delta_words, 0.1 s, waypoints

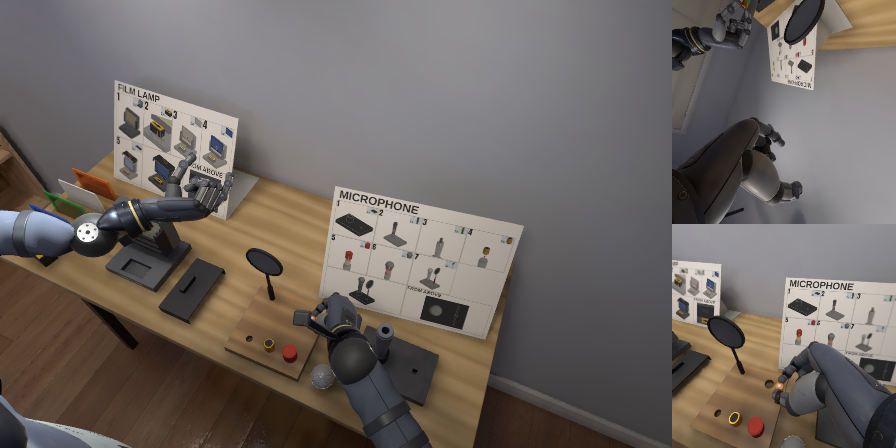R -36 797 387, -52 82 24, 41 -1 91, 2, tips 15 34 124, 16 58 125, 7 45 64, -10 42 56, -22 41 51. L -228 555 566, 39 -31 87, -89 -36 27, 39, tips 16 -10 124, 15 -84 125, 6 -43 74, -10 -40 66, -22 -40 59. Camera 1776, 1 78 62, 100 -1 0

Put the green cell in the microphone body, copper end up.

R right 100 up 40 near 10 tipaway 0 close 2t501514495i502488495m500500500r500500500l500500500 L up 1 open 1t500500500i501499500m500500500r500500500l500500500
